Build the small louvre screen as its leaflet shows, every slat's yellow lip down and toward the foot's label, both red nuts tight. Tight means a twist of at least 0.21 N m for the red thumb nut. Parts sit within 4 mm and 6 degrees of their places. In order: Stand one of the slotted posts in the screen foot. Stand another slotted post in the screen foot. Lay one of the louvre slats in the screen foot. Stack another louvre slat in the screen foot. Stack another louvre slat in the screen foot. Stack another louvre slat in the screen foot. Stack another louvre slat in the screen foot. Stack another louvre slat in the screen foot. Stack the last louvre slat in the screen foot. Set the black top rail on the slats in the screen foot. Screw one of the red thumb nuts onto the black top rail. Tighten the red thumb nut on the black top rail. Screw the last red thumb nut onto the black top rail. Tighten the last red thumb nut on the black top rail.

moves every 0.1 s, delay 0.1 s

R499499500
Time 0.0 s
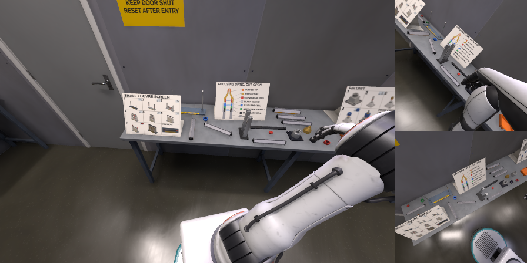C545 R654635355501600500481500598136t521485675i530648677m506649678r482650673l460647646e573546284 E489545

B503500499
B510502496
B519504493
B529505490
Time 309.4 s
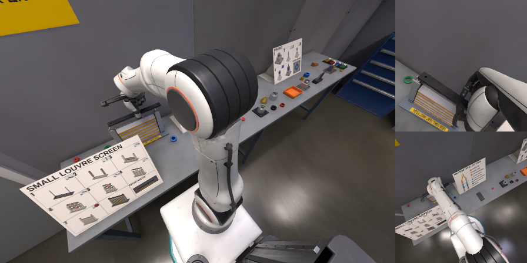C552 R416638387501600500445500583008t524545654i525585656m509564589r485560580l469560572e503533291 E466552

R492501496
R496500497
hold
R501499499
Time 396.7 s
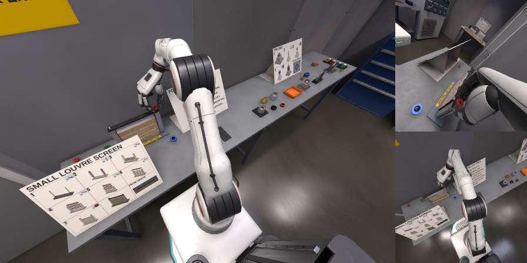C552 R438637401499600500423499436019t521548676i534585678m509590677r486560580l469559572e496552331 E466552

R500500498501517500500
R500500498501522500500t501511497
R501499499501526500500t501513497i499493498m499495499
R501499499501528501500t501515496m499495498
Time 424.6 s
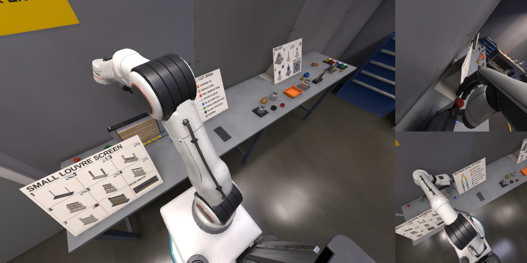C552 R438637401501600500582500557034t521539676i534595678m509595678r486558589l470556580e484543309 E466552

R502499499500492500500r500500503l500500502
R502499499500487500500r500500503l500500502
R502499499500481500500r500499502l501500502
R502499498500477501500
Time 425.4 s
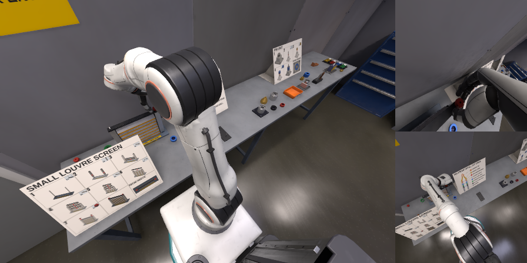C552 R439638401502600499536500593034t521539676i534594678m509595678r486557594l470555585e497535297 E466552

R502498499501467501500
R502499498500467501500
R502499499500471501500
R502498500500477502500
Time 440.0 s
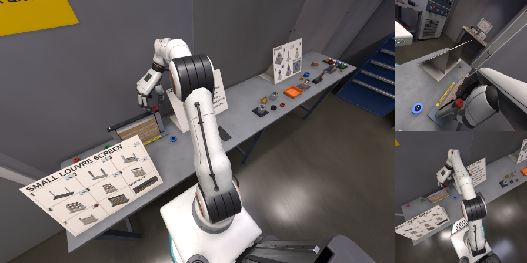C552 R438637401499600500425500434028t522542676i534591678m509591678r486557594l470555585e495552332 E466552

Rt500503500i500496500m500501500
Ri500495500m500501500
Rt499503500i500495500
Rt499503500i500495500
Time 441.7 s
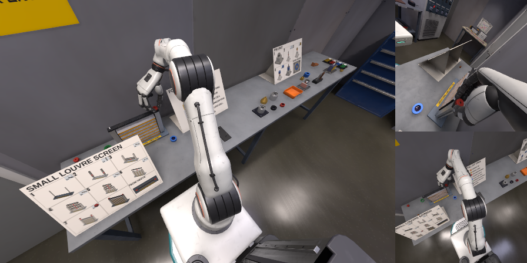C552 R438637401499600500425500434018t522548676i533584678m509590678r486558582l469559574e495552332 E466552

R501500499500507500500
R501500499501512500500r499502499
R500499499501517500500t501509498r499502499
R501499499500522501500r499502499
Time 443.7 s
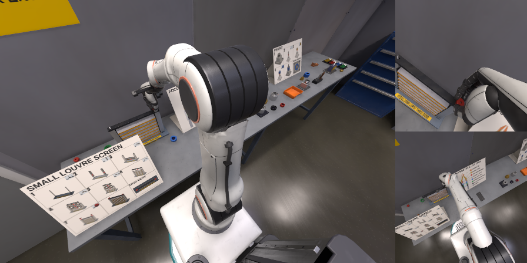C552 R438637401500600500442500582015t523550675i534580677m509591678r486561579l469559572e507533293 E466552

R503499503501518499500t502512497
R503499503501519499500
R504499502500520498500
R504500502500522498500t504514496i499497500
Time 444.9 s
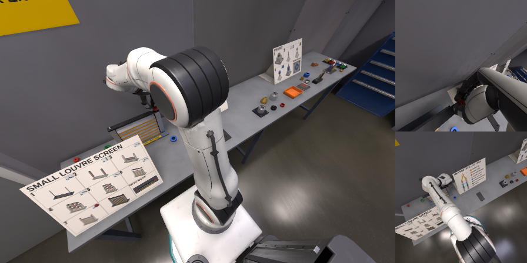C552 R437637402499600501544500590012t522550676i533576676m509591679r486561579l469559572e495536299 E466552

R505501500499527499500
R504501499499523499500
R503501498498518499500m499485494
R503501498498512499500
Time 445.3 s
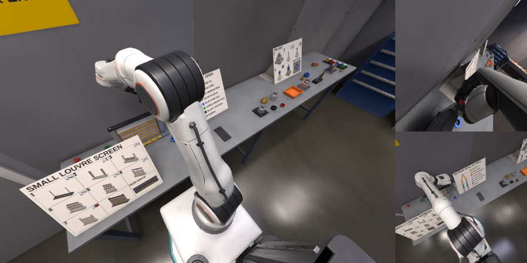C552 R438637402500600501577499564011t523551676i533576676m510591679r486561579l469559572e485542307 E466552

R503501497498507499500
hold
Rm498486494
hold
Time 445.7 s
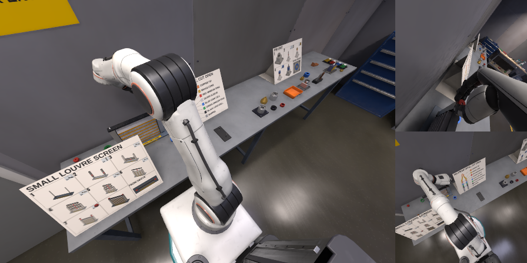C552 R438637402500600500582500557011t522551676i533576676m510591679r486561579l469559572e484543309 E466552

hold
Rt501508498m499491497
Rt500501500m500499500
Rt500499500i500501500m500501500
Rt499499500i500502500m500501500
Rt499498500i500502500m500501500
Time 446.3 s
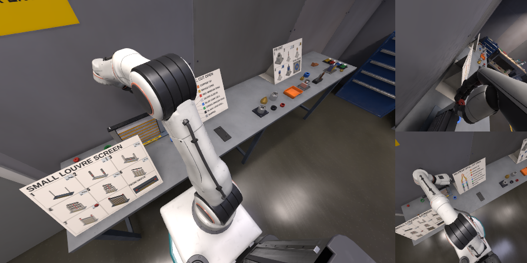C552 R438637402500600500582500557015t522549676i533577676m510594679r486561579l469559572e484543309 E466552

R503500497t500497500i500503500m500502500
Rt499491500i501514501m500506499r500499502l500499502
Ri501517501r500497509l501497508
Ri500516501m500501499r500499507l501498505
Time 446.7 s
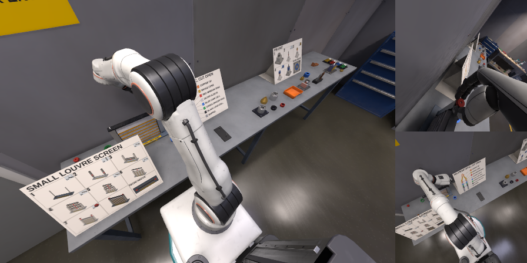C552 R438637401501600500582500557032t521541676i534591677m510599679r486559583l469558575e483543309 E466552

Rt500498500i500505500m499497499r500499504l502497505
Ri500499500m499495499r500497505l501498504
Rr500498507l501498504
R501499499500499500500t500499500m500498500r500499504
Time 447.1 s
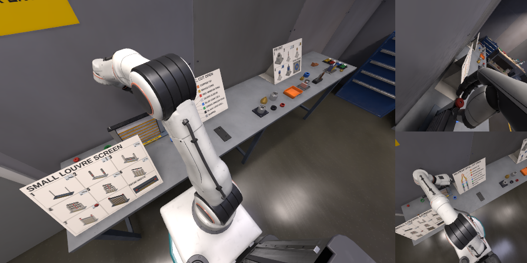C552 R438637401501600499582500557034t521540676i534595677m509595678r486557590l470555581e483543309 E466552

R501499500500497500500r500501502l500500502
R501499499500493500500r500501501l500501502
R502499499500489500500
R502499498500484500500r500500501
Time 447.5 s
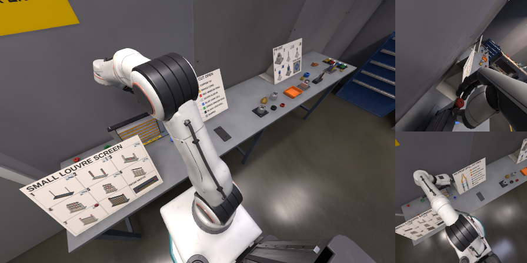C552 R438637401501600499576500565034t521539676i534595678m509594678r486557593l470555584e485542307 E466552

R502499499501478500500
R502498498501474501500
R502498498500471501500
R502499498500470501500
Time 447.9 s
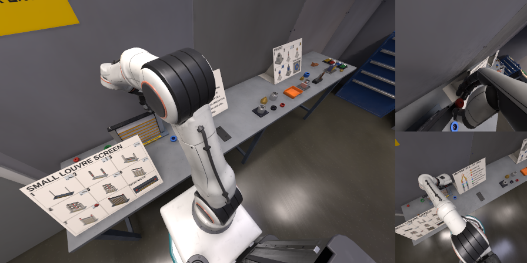C552 R438637401501600499546500589034t521539676i534595678m509594678r486557594l470555584e494537300 E466552

R502499498501469501500
R503498498501468501500
R503498498500469501500
R502499498500471501500
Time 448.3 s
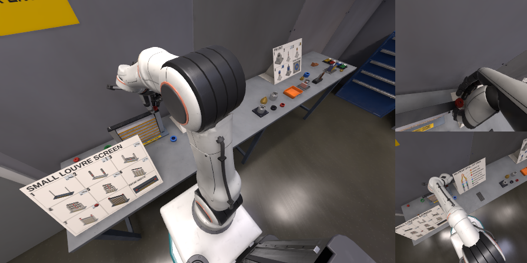C552 R438637401502600499500501600034t521539676i534595678m509594678r486557594l470555584e502534294 E466552

R502498499501475501500
R502498499501478501500
R503498499500480502500
R503499500500481502500
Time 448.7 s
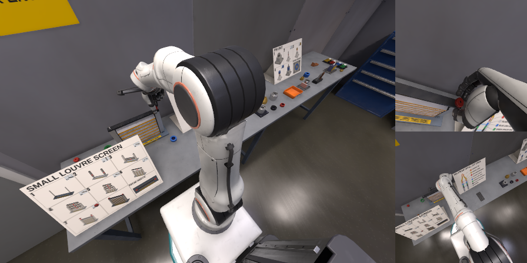C552 R439637401502600501465500594034t521539676i534595678m509594678r486557594l470555584e506533291 E466552

R502499500500482501500
R502499500500483501500
R502499500500483501500
R502499500499482501500
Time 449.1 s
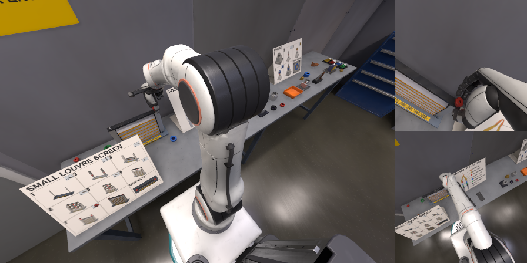C552 R439637401501600501440500580034t521539676i534595678m509594678r486557594l470555584e507533293 E466552

R501498500499482501500
R501498500499483501500
R501499500500485501500
R500499500500490501500
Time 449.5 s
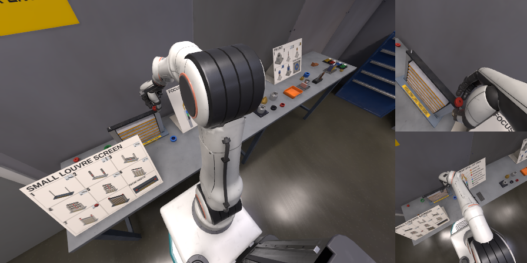C552 R439637401501600502422500562034t521539676i534595678m509594678r486557594l470555584e507534296 E466552

R500500499499494501500
hold
hold
hold
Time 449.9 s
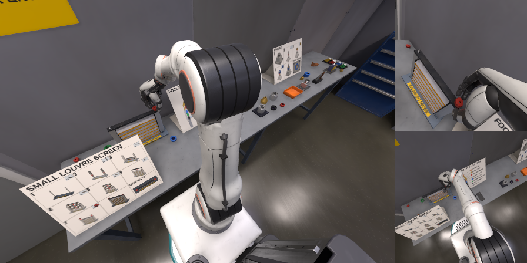C552 R439637401500600501419500558034t521539676i534595678m509594678r486557594l470555584e506534298 E466552

Rt500502500i500498500m500497500
Rt500504500i500497500m500496500
R501500499i500497500m500496500
Rt500503500i500497500m500495500
Rt500503500i500497500m500501500
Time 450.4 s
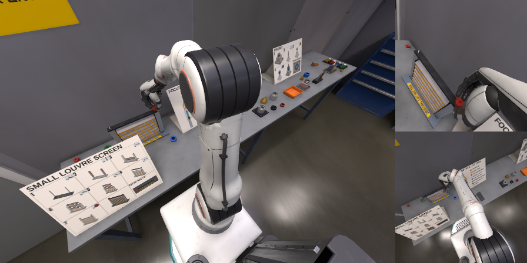C552 R439637401500600501419500558027t521543676i534591678m509590678r486557594l470555584e506534298 E466552

Ri500497501m500501500
Rt500503501i500497501
Rt500503500i500495500
Rt500504500i500499499
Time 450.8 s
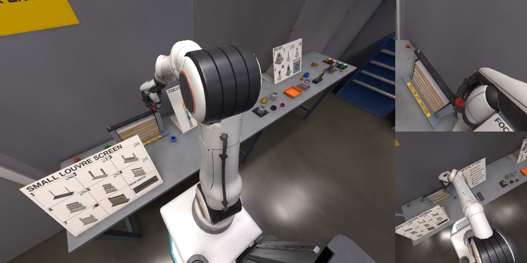C552 R439637401500600501419500558023t521546677i534588679m509592678r486557594l470555584e506534298 E466552

Rt500505500
Rt501507498i499494498m500496498r500500499
Rt502518494i498488497m500490496r500500496l501501497
Rt502523491i497485496m500488495l501501496
Rt502522492r500500496l501501496
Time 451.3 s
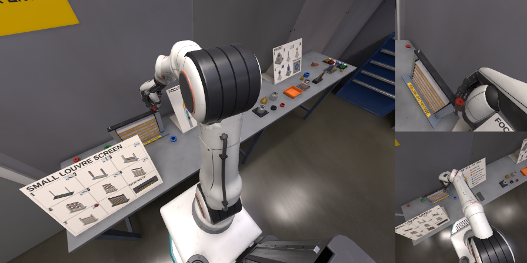C552 R439637401500600501419500558018t522549676i534586678m509590677r486557591l470556582e506534298 E466552

Rr500500496l501501496
Rm499489496r500500496
Rr500501496l500501497
Rr500501496l500501497
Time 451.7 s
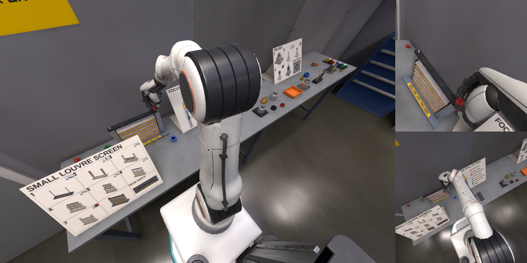C552 R439637401500600501419500558017t522549676i534585678m509590677r486557586l470557578e506534298 E466552

hold
Rr499501496l500501497
R501499500500504500500
R500499500500508500500
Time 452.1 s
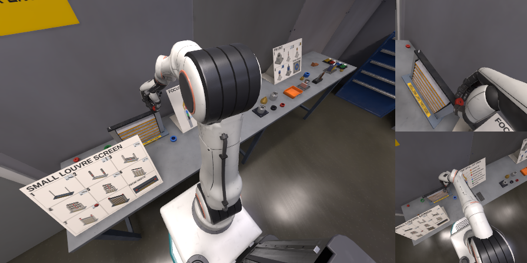C552 R439637401500600500420500560017t521549676i534585678m508589677r486558581l469559573e507534297 E466552

R500499499500509499500i498488496r500502498l500501499
R501499499500509499500t503524491i498488496
R501499500501509500500t504523492i498489496r500502499
R501498500501508500500
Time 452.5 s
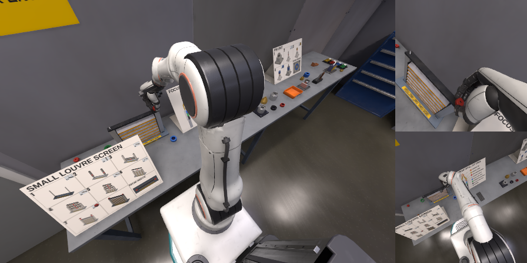C552 R438637401500600500429500571016t519549676i534584678m508590677r486560580l469560572e507533295 E466552

R501498500500505500500t506526491i497488496m500488495
Rt507529489i497486495m500486494
Rt508532488i497485495m499484494
hold
R501498500501501500500
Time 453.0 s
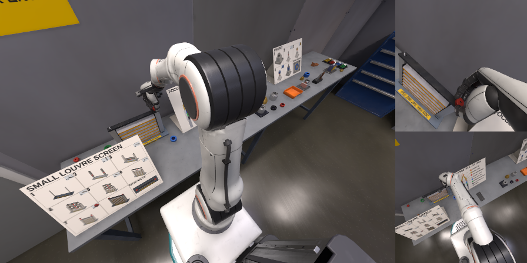C552 R438637401500600500432500573016t518549676i535583678m508589677r486561580l469560572e507533294 E466552

R501499500500505500500t508532487
R501499500500508500500
R501499500500509499500
R501499500500509499500t510532487
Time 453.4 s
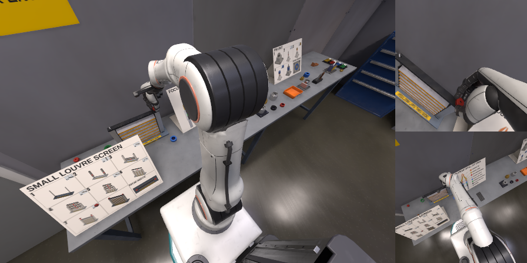C552 R438637401500600500438500579015t517550676i535583678m508590678r486561580l469560572e507533293 E466552

R501499500500509500500
R501499500500510500500
R501499500500510499500t512532488i496486495m500484493
R502499500500509499500
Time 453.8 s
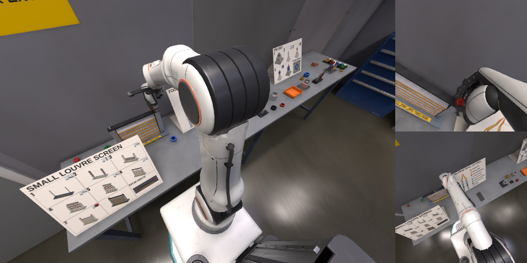C552 R438637401500600500449500586015t516550676i535583677m508590678r486561580l469560572e507533292 E466552

hold
R502499500500502500500t514532487
hold
hold
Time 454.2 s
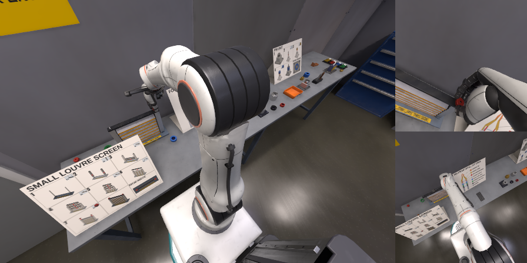C552 R438637401500600500454500589015t517550676i535583678m509590678r486561580l469560572e507533292 E466552

Rt510523492i497490496m500488495
Rt503507498i499497499m500496499
Rt500499500i500501500m500501500
Rt500499500i500501500
Rt500499500i500502500m500502500
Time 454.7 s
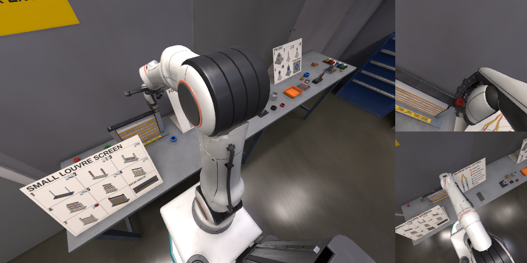C552 R438637401500600501455500589020t517547676i536585678m509592678r486561580l469560572e507533291 E466552

Rt500499500i500502500m500502500
Rt501493500i500507500m500506500r500499502l500499502
Rt503489501i500511500m500507500r500499505l501497504
Rt504492501i498509500m500504500r500499505l501497508
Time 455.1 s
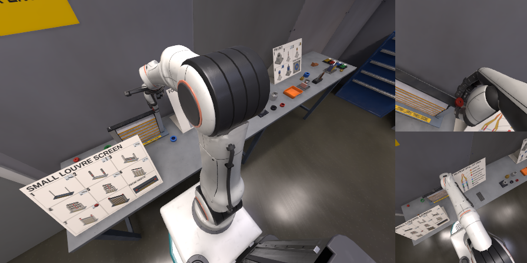C552 R439637401500600500455500589033t518541676i536593678m509598678r486559582l469558575e507533292 E466552

Rt503496500i498504500m500499500r500498509l500499505
Ri499500500l500500504
Rm500498500r500499507l501500502
Rr500500503l501500502
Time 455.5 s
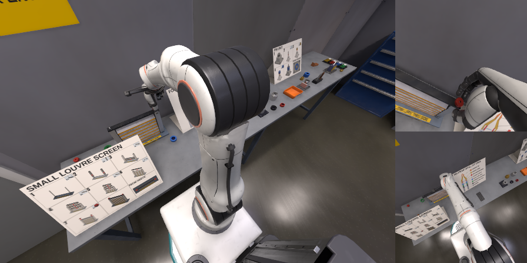C552 R439637401500600500455500589039t521537676i534596678m509597678r486557592l469557581e507533291 E466552

Rr500500502l500500502
Rl500500502
R501498500
R501496500l501499501
R500493499l501499501
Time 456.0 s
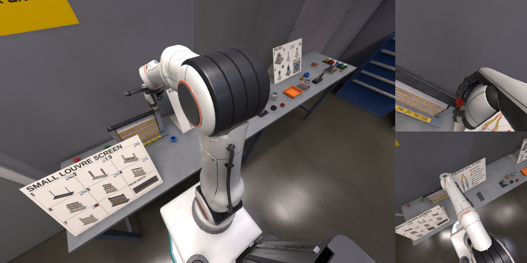C552 R439637401501600500455500589038t521537676i534596678m509596678r486557594l469556584e507533291 E466552

R500490499
R500485499501501500500
R500482500500502500500
R499479499500504500500
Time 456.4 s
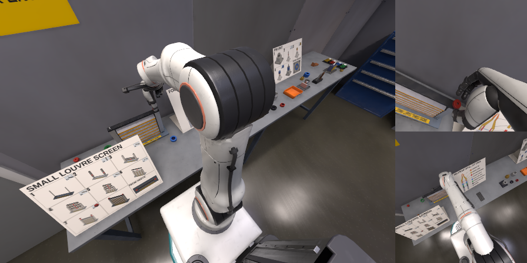C552 R438632401500600501456499590038t521537676i534596678m509596678r486557594l470556584e508532290 E466552

R498479498500506500500
R497482497500507500500
R497486498500507499500
R498491498500505499500
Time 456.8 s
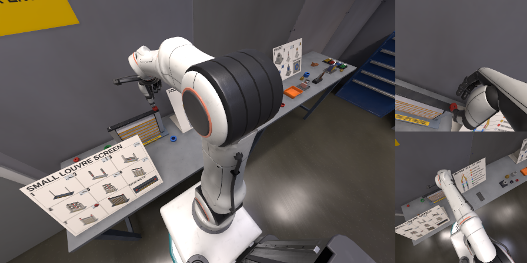C552 R437623400501600501466499594038t521537676i534596678m509596678r486557594l470556584e509532287 E466552

R499494498
R500497499500501500500
hold
hold
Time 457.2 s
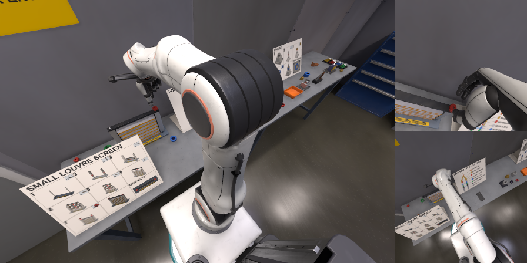C552 R437622400501600501468499595038t521537676i534596678m509596678r486557594l470556584e509532287 E466552

hold
B500504500
B500513500
B500525500
B500537500
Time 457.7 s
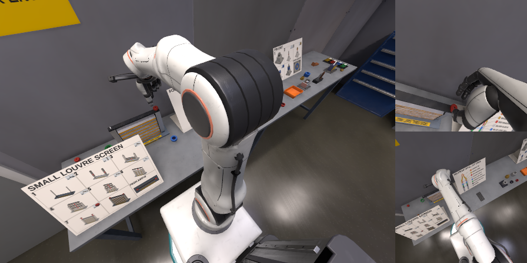C552 R436622400500600501468500595038t521537676i534596678m509596678r486557594l470556584e506532285 E466552

B500547501
B500556501
B500560500
B499562500
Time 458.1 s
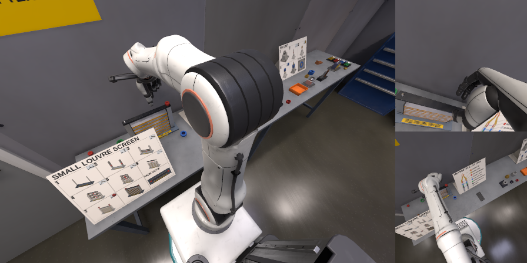C552 R437622400501600501468499595038t521537676i534596678m509596678r486557594l470556584e506532285 E466552

B499560501
R502499499 B500557501
B500553501
B500544501
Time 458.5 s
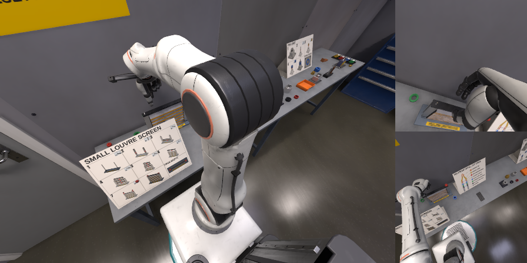C552 R437622400501600501468499595038t521537676i534596678m509596678r486557594l470556584e507532285 E466552

B500533500
B500522500
B500510500
hold
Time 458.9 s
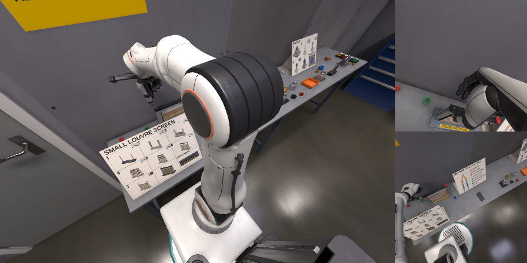C552 R437622400501600501468499595038t521537676i534596678m509596678r486557594l470556584e509532287 E466552

hold
R499499498500501500500 B500500500
R496499496500502500500
R493500495500505500500
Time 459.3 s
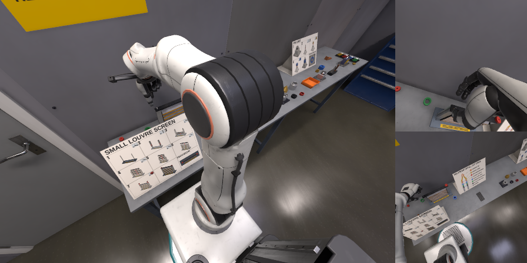C552 R436622400501600501469499595038t521537676i534596678m509596678r486557594l470556584e509532287 E466552

R490500493500507500500
R486501489500510500500
R482501487500512500500
R479500485500513500500
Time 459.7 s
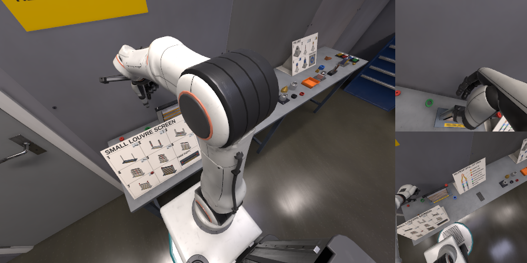C552 R431622396501600501482499598038t521537676i534596678m509596678r486557594l470556584e506532288 E466552

R476500484500515500500
R475502485500516500500
R475505486500515500500
R475509487500514501500
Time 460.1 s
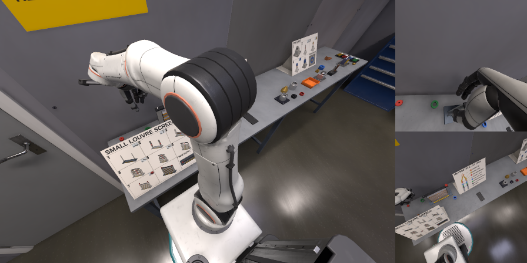C552 R421623389500600501505499600038t521537676i534596678m509596678r486557594l470556584e499534291 E466552

R474512487500515502500
R475517488501515502500
R474521488502514502500
R473525489502514503500
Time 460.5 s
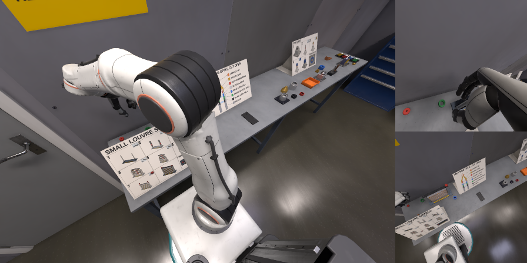C552 R411628384498600503526498597038t521537676i534596678m509596678r486557594l470556584e491536294 E466552

R473528491502514504500
R474529492503513504500
R475529492503513504500
R477529494503512504500
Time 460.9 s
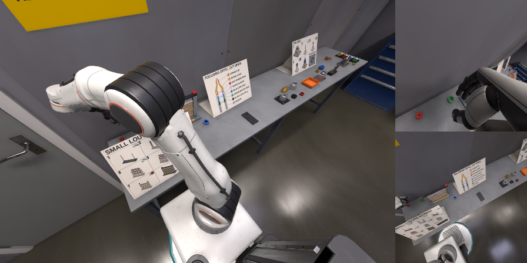C552 R397642380494599509549495587038t521537676i534596678m509596678r486557594l470556584e473545299 E466552

R479530496502511503500
R481530496502509503500
R483530497502507503500
R486529499502505503500
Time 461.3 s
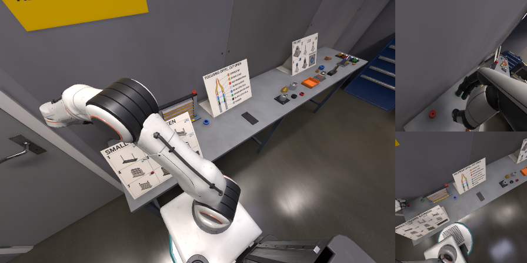C552 R388654378492599513561494579038t521537676i534596678m509596678r486557594l470556584e463552301 E466552

R489527502502504503500
R491527503501503503500
R492526504501502502500
R494523504501502501500
